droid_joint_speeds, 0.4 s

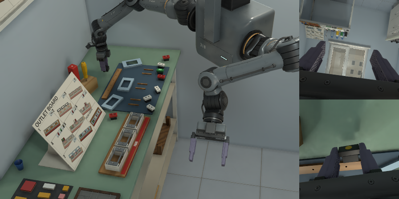R joints 75 83 -123 55 -46 23 -62, 258 -772 65, 0 0 -100, -71 -71 0, 42. L joints 143 47 -147 129 -81 -39 -156, 511 431 420, 66 56 -50, -64 77 0, 94. Torso joints 604. Base. Camera 1136 1103 1403, -42 -66 -62, -81 58 -7

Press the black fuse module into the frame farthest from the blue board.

[0.07, 0.21, 0.15, 0.47, -0.11, -0.34, 0.47, 0.66, 0.00, 0.00, 0.00, 0.00, 0.00, 0.00, 0.00, 0.00, 0.000, 0.000, 0.000, 0.000]
